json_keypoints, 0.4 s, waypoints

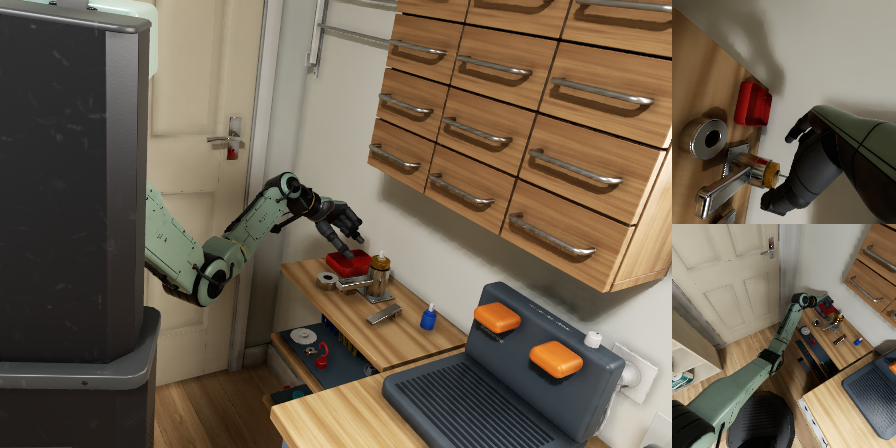R 625 -536 126, -35 -72 -59, 90 -44 0, 61, tips 19 1 148, 19 111 150, 8 52 89, -13 49 79. Base. Camera -593 -187 701, 90 -21 -38, -16 -97 16
{"arm": {"points": [666.9, -448.7, 197.5, 588.4, -517.8, 126.0, 661.7, -553.4, 126.3], "thumb": [19.3, 0.9, 148.4], "index": [19.3, 110.8, 150.0], "middle": [8.2, 52.1, 89.0], "ring": [-13.3, 48.6, 79.3]}, "base": [0.0, 0.0, 0.000]}

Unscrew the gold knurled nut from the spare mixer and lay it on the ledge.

{"arm": {"points": [670.4, -501.2, 212.4, 583.2, -558.3, 140.2, 651.5, -603.7, 140.1], "thumb": [19.4, 0.9, 148.5], "index": [19.4, 110.7, 149.9], "middle": [8.2, 52.8, 88.3], "ring": [-13.2, 48.6, 79.5]}, "base": [0.3, 0.0, 0.001]}
